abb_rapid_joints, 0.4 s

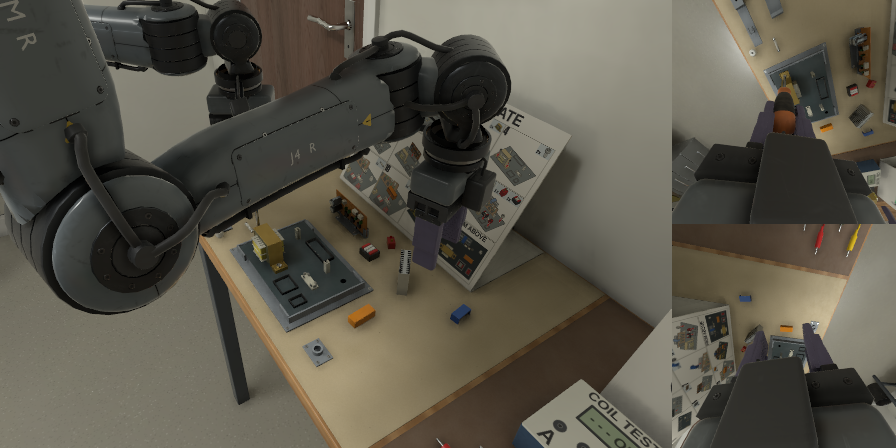R joints -2 8 -12 100 48 -100 36, 399 -269 233, 0 0 -100, -94 -33 0, 52. L joints -9 8 -38 105 24 -93 70, 308 79 203, 0 0 -100, 82 -57 0, 28. Torso joints 783. Base. Camera 47 -577 630, 43 65 -63, 84 -55 0
T_ROB_R: MoveAbsJ [-2.2,7.7,-11.6,100.3,47.5,-99.8,35.7], vmax, fine, tool0;
T_ROB_R: g_MoveTo 51.7;
T_ROB_L: MoveAbsJ [-9.3,8.2,-37.6,104.7,23.8,-92.6,70.1], vmax, fine, tool0;
T_ROB_L: g_MoveTo 28.4;
Set_torso [782.6];
Set_base [0.0,0.0,0.0];

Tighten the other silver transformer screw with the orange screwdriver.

T_ROB_R: MoveAbsJ [-2.3,7.8,-11.7,100.4,47.5,-99.9,35.8], vmax, fine, tool0;
T_ROB_L: MoveAbsJ [-11.3,7.7,-33.0,105.4,5.6,-91.7,41.9], vmax, fine, tool0;
T_ROB_L: g_MoveTo 0.0;
Set_base [0.0,0.1,0.0];
